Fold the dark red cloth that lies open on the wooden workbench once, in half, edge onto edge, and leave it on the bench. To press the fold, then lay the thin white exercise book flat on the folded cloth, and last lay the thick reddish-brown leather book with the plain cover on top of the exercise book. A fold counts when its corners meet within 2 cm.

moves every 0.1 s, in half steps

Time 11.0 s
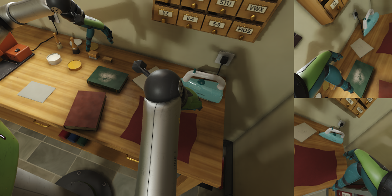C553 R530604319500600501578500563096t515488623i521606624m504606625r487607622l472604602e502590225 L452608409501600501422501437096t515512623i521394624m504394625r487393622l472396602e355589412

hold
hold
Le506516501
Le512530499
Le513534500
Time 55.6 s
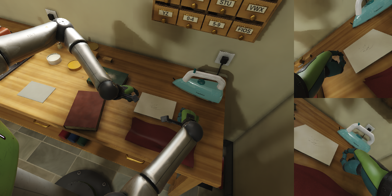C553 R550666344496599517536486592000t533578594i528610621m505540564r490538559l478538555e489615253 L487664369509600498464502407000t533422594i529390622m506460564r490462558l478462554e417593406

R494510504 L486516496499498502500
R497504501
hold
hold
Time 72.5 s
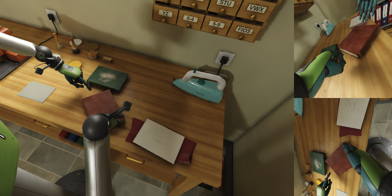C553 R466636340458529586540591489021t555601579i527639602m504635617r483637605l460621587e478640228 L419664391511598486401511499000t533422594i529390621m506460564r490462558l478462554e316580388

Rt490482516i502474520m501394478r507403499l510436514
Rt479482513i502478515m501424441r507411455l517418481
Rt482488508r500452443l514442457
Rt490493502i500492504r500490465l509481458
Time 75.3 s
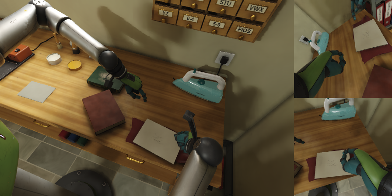C553 R536646310441579516571542557000t533578595i529610621m505540564r490538559l478537554e496612221 L494653370496600500400496507000t533422594i529390621m506460564r490462558l478462554e399579413

R563508474499472478500 L562502465501502503500
R557508476497470479500 L560504461501502503500
R549506479497470479500 L559504459e570498473
R538506484499472478500 L554506459500502500500e566498471
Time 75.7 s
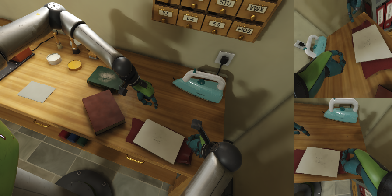C553 R549648305452588502562532571000t533578595i529610621m505540564r490538559l478537554e498608225 L507654361494600500401494508000t533422594i529390621m506460564r490462558l478462554e415579408

R529508489499472478500 L552506458
R524510491497470479500 L550506457501502503500
R519508493497470479500 L550504453501502503500
R511510494498472479500 L549506452500502500500
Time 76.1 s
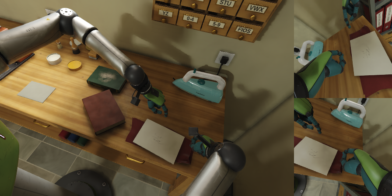C553 R554650302468594492549524583000t533578595i529610621m505540564r490538559l478537554e498606228 L518655352492600501401492510000t533422594i529390621m506460564r490462558l478462554e429580400

R507510499499472478500 L548506454500502500500
R505510498499470478500 L550506453499502502500e556502455
R504508495498470479500 L551510455501502503500
R506510496498470479500e501498489 L551514462
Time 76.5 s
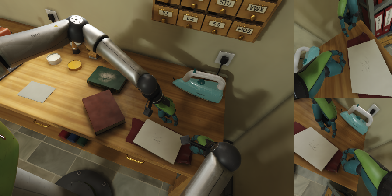C553 R555652302486598485533518593000t533578595i529610621m505540564r490538559l478537554e498607226 L529657342490600501401490511000t533422594i529390621m506460564r490462558l478462554e441581390

R508518497499476482500 L546520466500502500500
R513530495499484488500 L544522472
R517542492499490493500 L541526473
R518542495 L539526476
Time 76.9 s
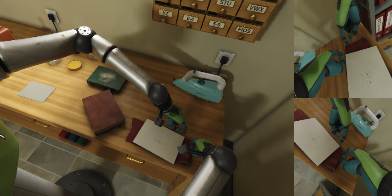C553 R559659300496599483523517596000t533578595i529610621m505540564r490538559l478537554e498608226 L538662335490599501401490512000t533422594i529390621m506460564r490462558l478462554e449586381

R511532494 L537524477
R505516498 L534522478
L523516484
L510506493
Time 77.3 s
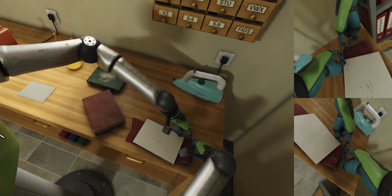C553 R560662300496599484524517596000t533578595i529610621m505540564r490538559l478537554e497610228 L545666331490599501401490512000t533422594i529390621m506460564r490462558l478462554e454590373

hold
hold
L502504501
L502514501
L502526501
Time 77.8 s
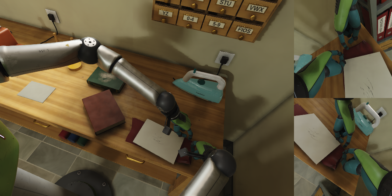C553 R560662300496599484524517596000t533578595i529610621m505540564r490538559l478537554e497610228 L545667331490600501401490512000t533422594i529390621m506460564r490462558l478462554e454591372

L502528501
L502522501
L499518502
L497516501
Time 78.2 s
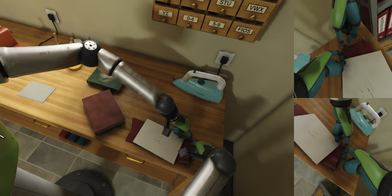C553 R560662300496599484524517596000t533578595i529610621m505540564r490538559l478537554e497610228 L546671332492600500401492512000t533422594i529391621m506460564r490462558l478462554e454594371

L496512500
Li500498500
hold
hold
R502508501 L497510501
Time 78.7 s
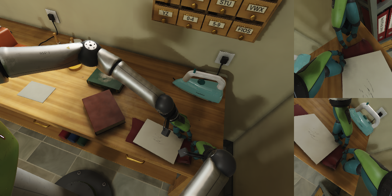C553 R560662300496599484524517596000t533578595i529610621m505540564r490538559l478537554e497610228 L545671331493600500401493512000t533422594i529390621m506460564r490462558l478462554e454594372

R502522501 Li500499500
R500530500
R501526498
R501520498
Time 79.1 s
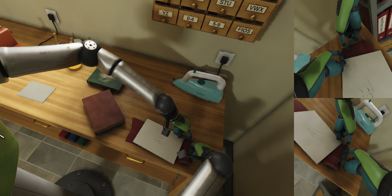C553 R560667300496599484524517596000t533578595i529610621m505540564r490538559l478537554e496611229 L545670331493600500401493512000t533422594i529390621m506460564r490462558l478462554e454594372

R500512500
R501510498
hold
R503508499 Li500499500
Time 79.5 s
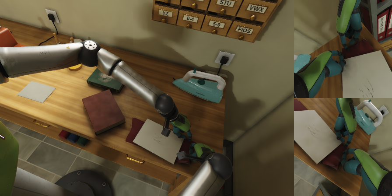C553 R560668300496599485524516596000t533578595i529610621m505540564r490538559l478537554e496612229 L545670331493600500401493512000t533422594i529390621m506460564r490462558l478462554e454594372

R506506501
R510506502
R513506501
R514506502
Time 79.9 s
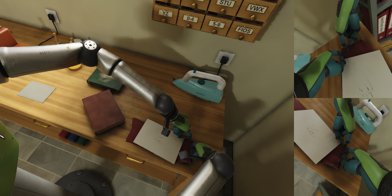C553 R561668301496599485523516596000t533578595i530610621m505540564r490538559l478537554e496611232 L545670331493600500401493512000t533422594i529390621m506460564r490462558l478462554e454594372

R514506502
R513506501
R513506501i497500501
R511506501i497499501 Li500501500
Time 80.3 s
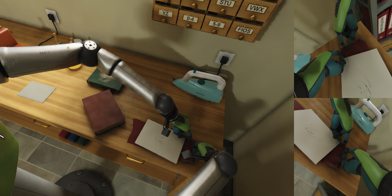C553 R564668301496599485523516596000t533578595i530611621m505540564r490538559l478537554e496609236 L545670332493600500401493512000t533422594i529388621m506460564r490462558l478462554e454594372

hold
Li500502501
Ri497499500 Li500503501
L497512501
Ri497499500 L501492503501500503500
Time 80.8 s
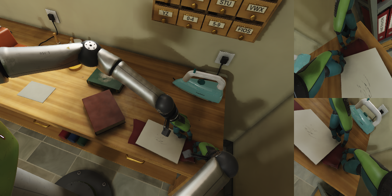C553 R564668301496599485523516596000t533578595i529610621m505540564r490538559l478537554e496609237 L546670332493600500401493512000t533422594i529389621m506460564r490462558l478462554e454594372

L497476505i499503501
Ri497499501 L481468513502504505500
L451470526502512505500i500499500
Ri497498501 L426476536501518503500
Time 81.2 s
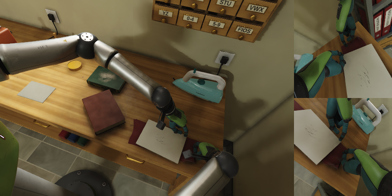C553 R564668301496599485523516596000t533578595i528611621m505540564r490538559l478537554e496609237 L538664336490600502402490518000t533422594i528390621m506460564r490462558l478462554e450590378

Ri498498501 L411484541500522504500e437476579
L404486542500524504500e432474577
L400488545500524504500e425478573
L398486545500524504500
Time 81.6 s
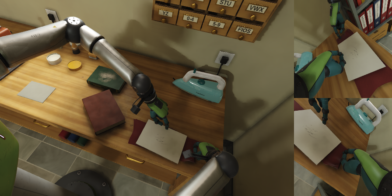C553 R564668301496599485523515596000t533578595i528610622m505540564r490538559l478537554e496609237 L517661345489599505407488534000t533422594i529390621m506460564r490462558l478462554e435585395

Ri499498500 L401488543500524504500
L407496541500522504500
Ri499498500 L416506539500518504500
L429516529500512504500
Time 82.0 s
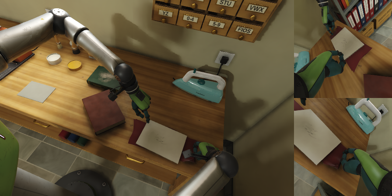C553 R564668302496599485523516596000t533578595i528610621m505540564r490538559l478537554e496609237 L498661354488599507413486548000t533422594i529390621m506460564r490462558l478462554e418584406

L450526519499506502500
Ri499497501 L471524511
Le495496502
Ri499497502
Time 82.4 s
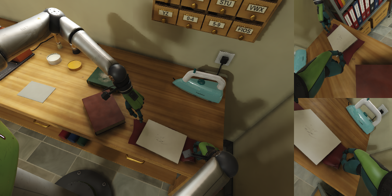C553 R564668302496599485523516596000t533578595i528610621m505540564r490538559l478537554e496609237 L492664356488599507414486549000t533422594i529390621m506460564r490462558l478462554e412585409

hold
hold
L509506504
L525516512
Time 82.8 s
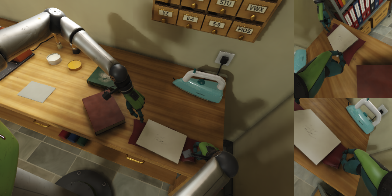C553 R564668302496599485523515596000t533578595i529610622m505540564r490538559l478537554e496609237 L494665356487599507414486549000t533422594i529390621m506460564r490462558l478462554e413584409

Ri499497501 L527524513
L516528508
Ri499497501 L504524502
L500522500
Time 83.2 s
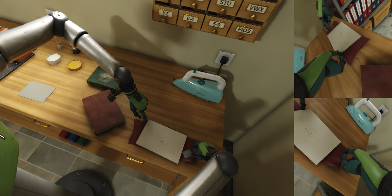C553 R564668302496599485523515596000t533578595i528610621m505540564r490538559l478537554e496609237 L497670358488599506414487549000t533422594i529390621m506460564r490462558l478462554e415587407

L497520501
L497516503503500503500
L495512502
Ri500497501 L496510500
Li499501500
hold
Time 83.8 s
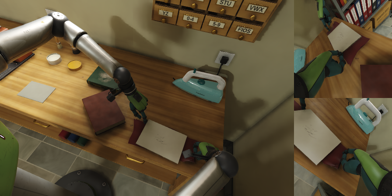C553 R564668301496599485524516596000t533578595i529610621m505540564r490538559l478537554e496609237 L497670358490599506414488549000t533422594i529389621m506460564r490462558l478462554e415588408

L497510501
Li500502501
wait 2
R503506497497502501500
R505508498497506501500
R507506499497508501500
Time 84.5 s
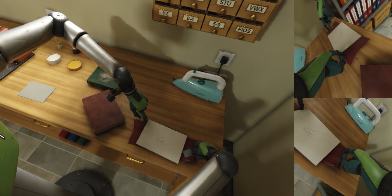C553 R565668302495599485526515595000t533578595i530609622m505540564r490538559l478537554e496608237 L497670358489599506414488549000t533422594i529389621m506460564r490462558l478462554e415588408

R508506497496508500500 Li499503502
R508506497496508500500i497498500
R508508497 L497510501
R508508497498506499500i496499500
